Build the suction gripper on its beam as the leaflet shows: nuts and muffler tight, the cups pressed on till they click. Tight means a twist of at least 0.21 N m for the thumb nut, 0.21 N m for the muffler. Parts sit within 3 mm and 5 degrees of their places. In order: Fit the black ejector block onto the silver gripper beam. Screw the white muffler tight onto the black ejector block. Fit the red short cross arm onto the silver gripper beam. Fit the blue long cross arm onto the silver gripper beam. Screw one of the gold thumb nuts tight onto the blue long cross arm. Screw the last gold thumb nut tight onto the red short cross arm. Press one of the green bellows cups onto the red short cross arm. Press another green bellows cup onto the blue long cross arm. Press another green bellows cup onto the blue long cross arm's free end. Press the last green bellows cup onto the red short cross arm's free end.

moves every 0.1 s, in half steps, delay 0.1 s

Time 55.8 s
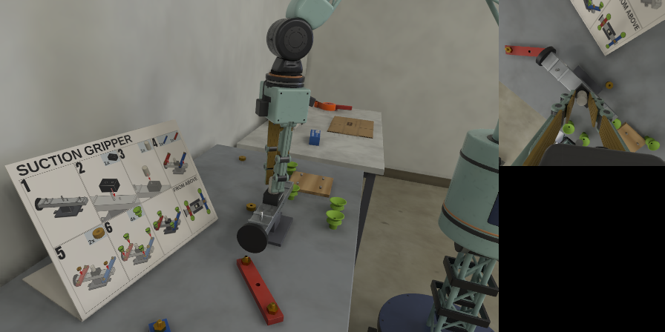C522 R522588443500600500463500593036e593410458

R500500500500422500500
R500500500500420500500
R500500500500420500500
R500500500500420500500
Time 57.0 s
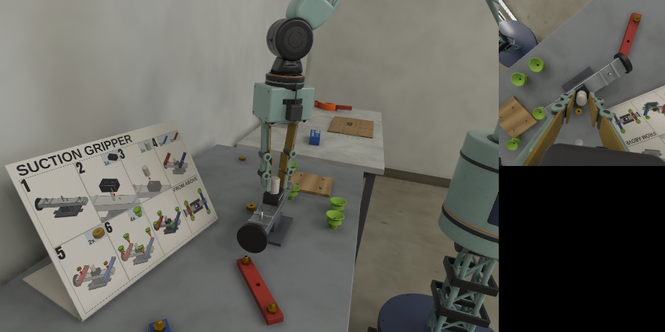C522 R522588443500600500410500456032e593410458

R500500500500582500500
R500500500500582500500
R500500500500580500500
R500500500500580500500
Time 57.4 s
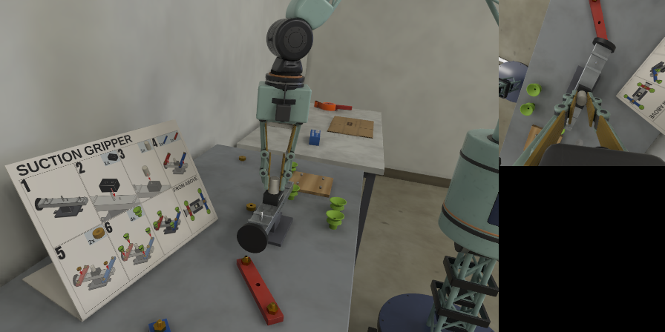C522 R522588443500600500401500512026e593410458

R500500500500580500500
R500500500500580500500
R500500500500580500500
R500500500500580500500
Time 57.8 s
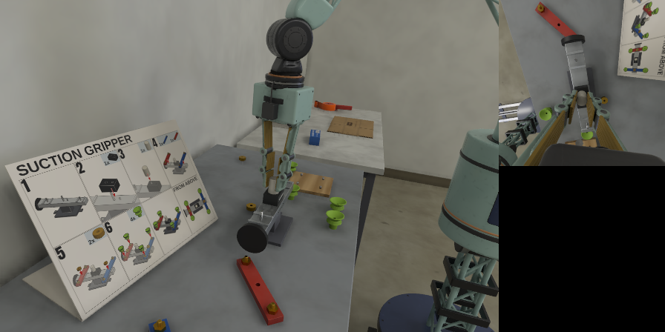C522 R522588444500600500425500566026e593410458

R500500500500580500500
R500500500500580500500
R500500500500578500500
R500500500500578500500
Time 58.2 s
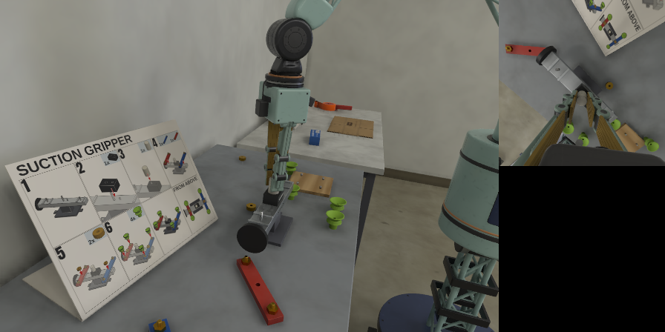C522 R522588444500600500476500597026e593410458

R500500500500580500500
R500500500500580500500
R500500500500580500500
R500500500500580500500
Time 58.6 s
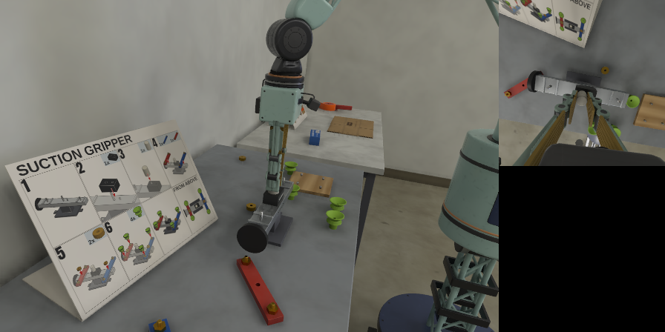C522 R522588444500600500534500594026e593410458

R500498500500580500500
R500498500500580500500
R500498500500580500500
R500498500500580500500
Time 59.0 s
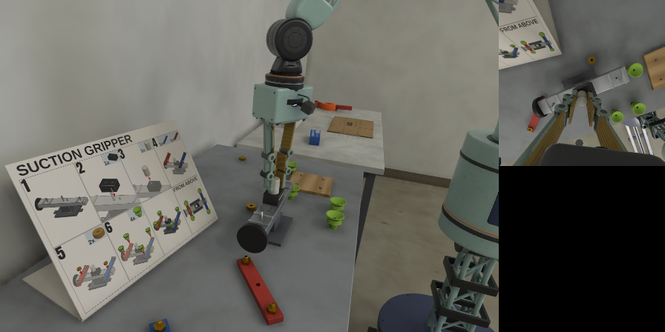C522 R522588444500600500581500558026e593410458

R500498500500582500500
R500498498500562500500
R500500498500530500500
hold
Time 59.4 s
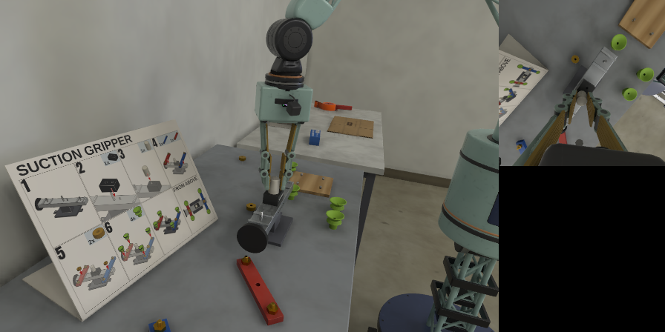C522 R522588444500600500600500509026e593410458

hold
R500500500498532500500
R500500500500556500500
R500500500500544500500
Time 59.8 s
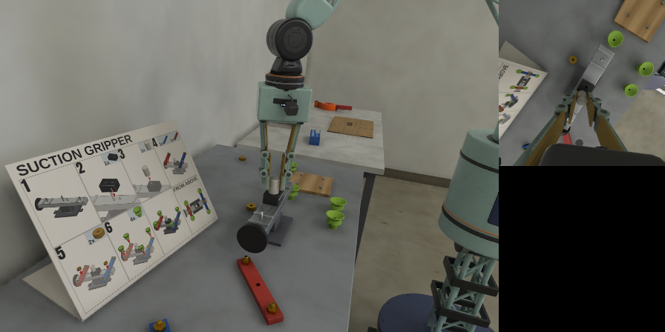C522 R522588444500600500600500498026e593410459

hold
hold
hold
R500500500500504500510
hold
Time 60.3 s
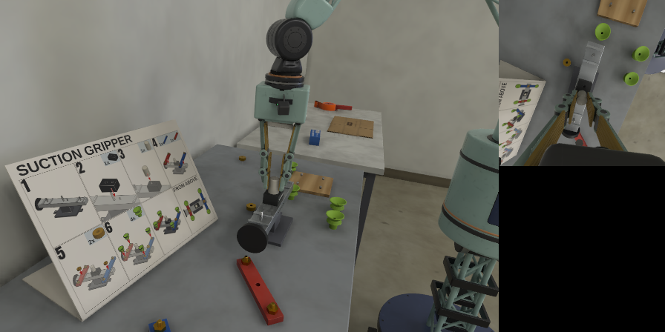C522 R522588444500600500598500481026e593410459

hold
hold
hold
hold
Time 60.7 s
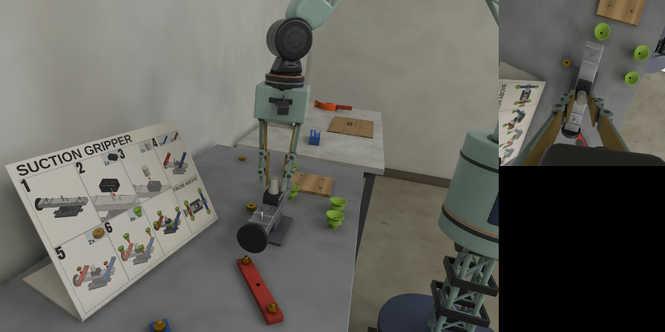C522 R522588444500600500598500479036e593410459

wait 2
R500476502
R497454506500498500500
R489448521500488500500
R479464540500472500500
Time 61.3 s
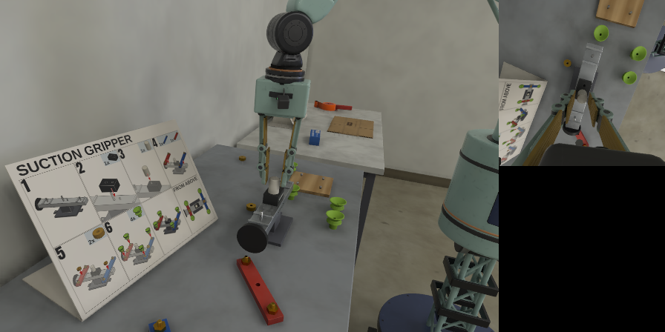C522 R522583444500600500598500479036e595407459

R467488558500454498500
R463506570500440498505
R464530568500434500500
R468542563502432502500
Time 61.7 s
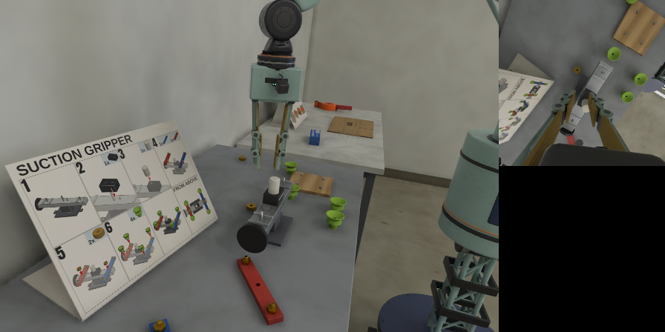C522 R516579455501600499599499511036e594407467

R476562549502430502500
R477578538502428502500
R487588527502430502500
R494588513502434502500
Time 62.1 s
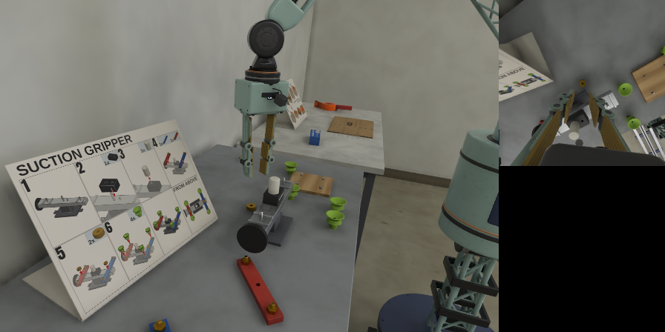C522 R510591466501600499581500559041e585416473

R498572504502456502500
R498550500502480502500
R502526500
R500514500
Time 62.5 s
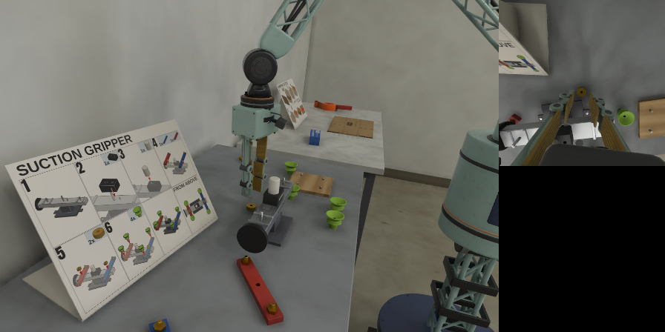C522 R509606468501600500556499583041e577427473

hold
R502502500500500502500
hold
hold
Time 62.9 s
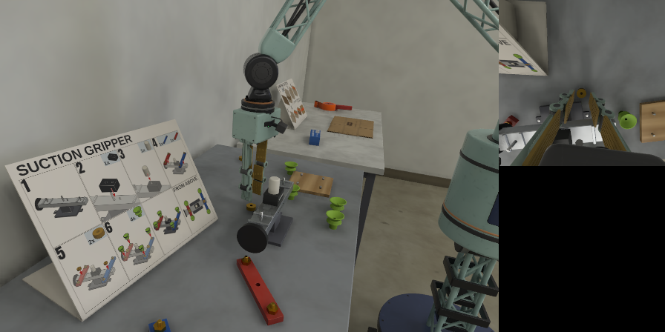C522 R509608468500600500556500583041e577427473

R498516498
R498532496
R500542498
R502540500
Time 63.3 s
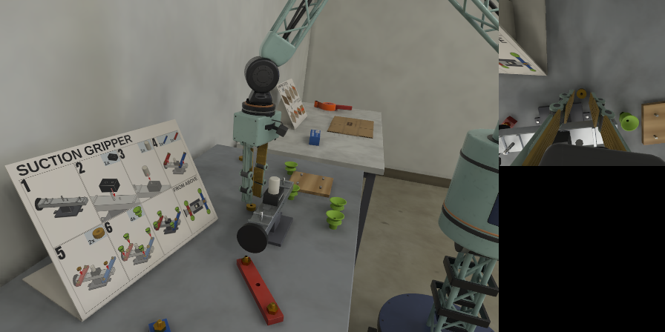C522 R509611468500600500556500583041e575429473

R500530500
R500522498500500500477
R500512500
hold
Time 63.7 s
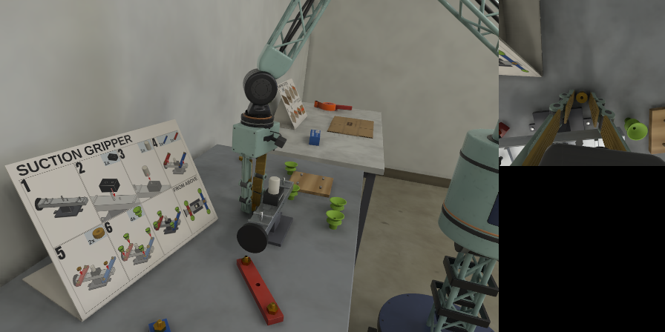C522 R509618468501600500556500583041e572434472

R500500500
hold
hold
hold
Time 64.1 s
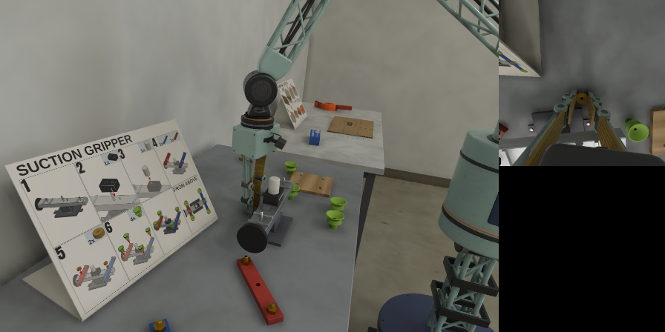C522 R509619468500600500556500583028e572435472

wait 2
R500484500
R496470498
R481468488
R466482480
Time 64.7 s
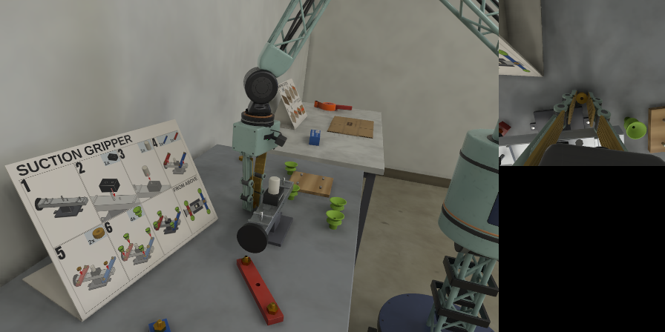C522 R509616468500600500556500583028e573432472

R462500477
R468512480
R479518487
R493518495
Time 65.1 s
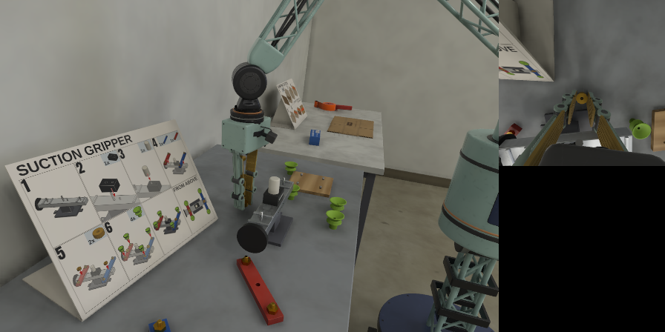C522 R502615463502600501556499583028e572436470

R500514500
R500508500
R500502500
hold
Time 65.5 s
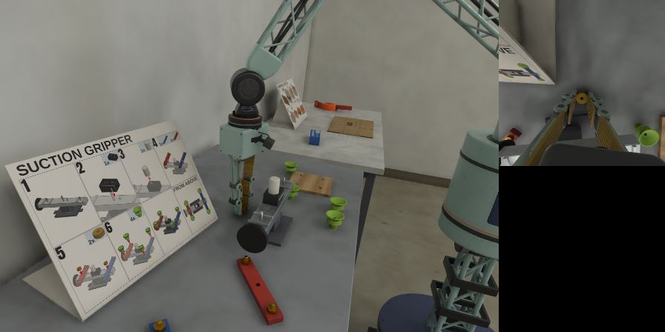C522 R501618463500600500556500583028e570438469

hold
R500500500
R500504500
R500506500
R500508500
R500506500
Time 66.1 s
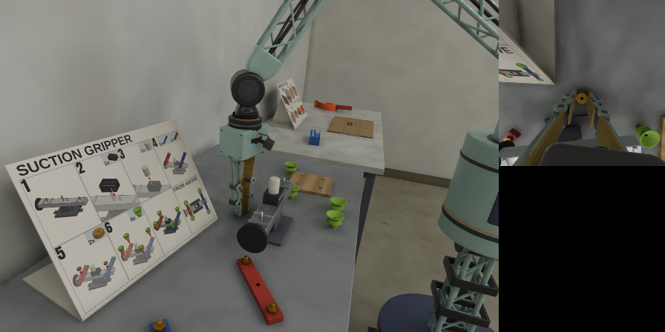C522 R501619463500600500556500583028e570439469

hold
hold
R500500500
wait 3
R500500500500500500512
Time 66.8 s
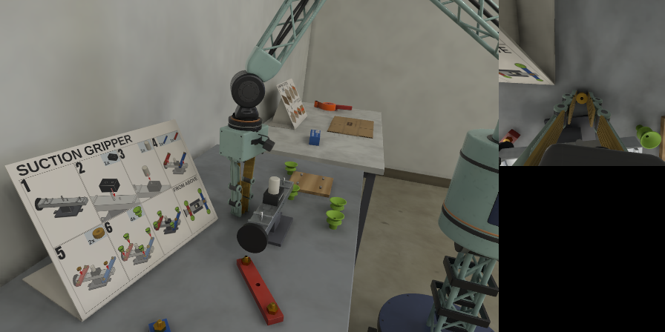C522 R501619463500600500556500583028e570439469

hold
hold
hold
hold
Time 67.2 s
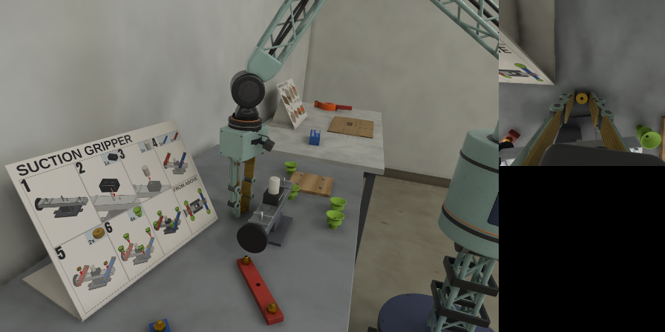C522 R501619463500600500556500583040e570439469

hold
R500478500
R500454500
R500426496
R501416490
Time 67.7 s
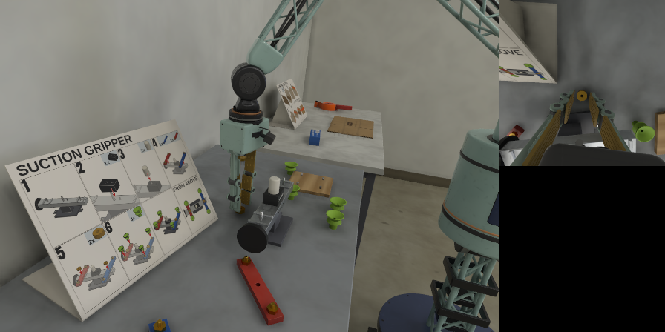C522 R501613463500600500556500583040e572435469

R504414480
R505420472500502500503
R505432462500504498500
R508442453500508498500
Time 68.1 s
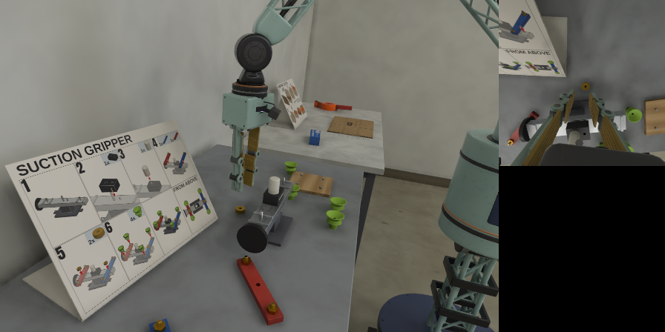C522 R502595458499600500557501582040e580423468

R509452441500512498500
R512462431500516498500
R512472419500518498500
R513484409498520498500
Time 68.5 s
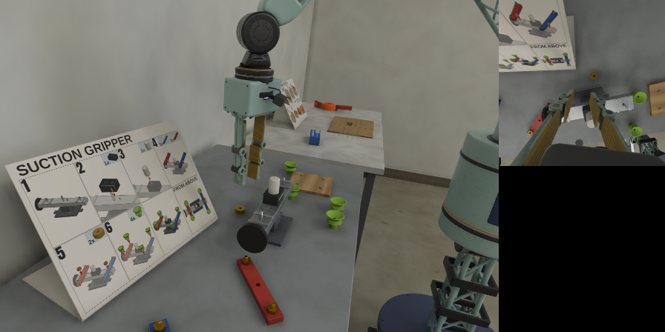C522 R504585445499600501565500576043e586417461

R516494401498520498500
R518502397498520500500
R519504393498522500500
R517506391498524500500
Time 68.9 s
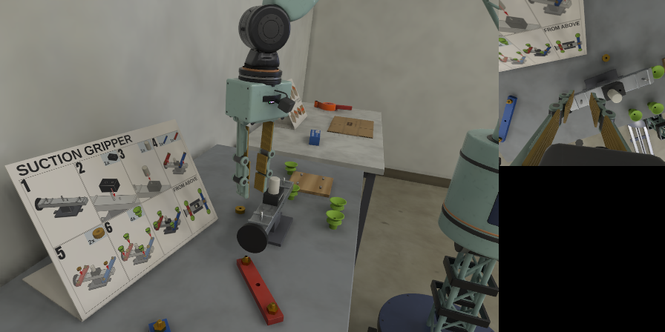C522 R508584423500600501576500565043e589417449

R517506391498522500500
R519510393498520500500
R516520403498520500500
R512532417496520500500
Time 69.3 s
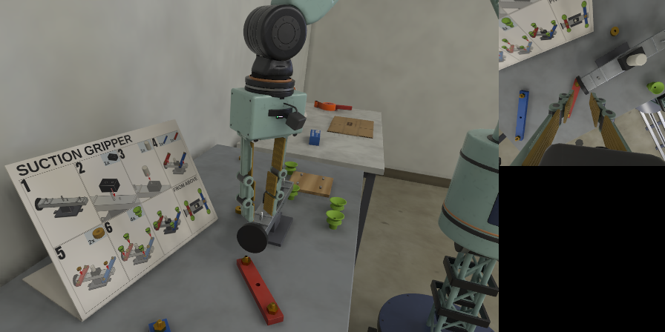C522 R511585400500600501586499552043e591420435

R510548435496518500500
R510556451496516502500
R506570466498512502500
R505572478498510502500
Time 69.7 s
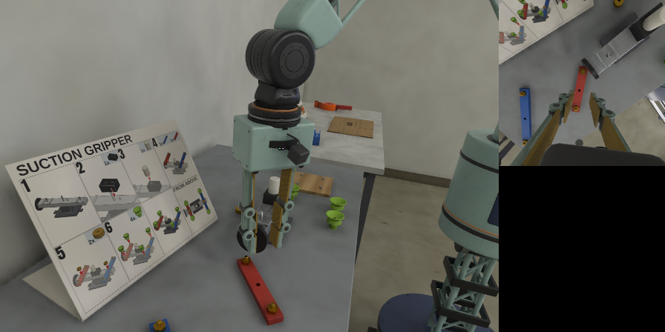C522 R514596387500600501592499540043e590428424

R501560490
R500540498
R498520502
R500510502
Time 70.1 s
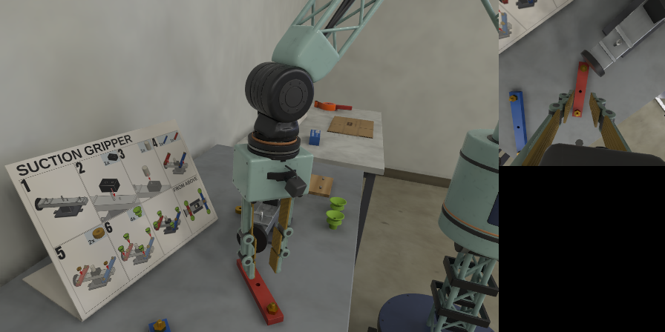C522 R514607385500600501593499537043e586436420

R500506502
hold
hold
hold
R496514500
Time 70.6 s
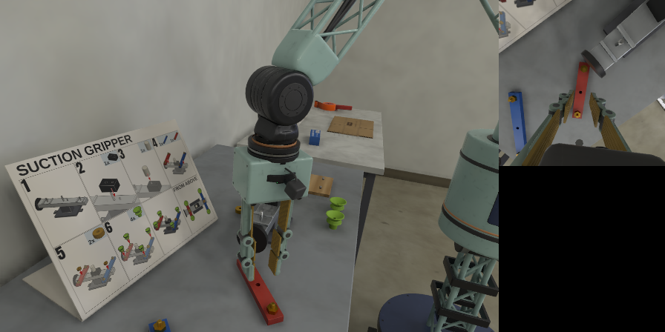C522 R514608385500600500593500537043e585436421

R494528499
R494538501
R496536502
R498528500
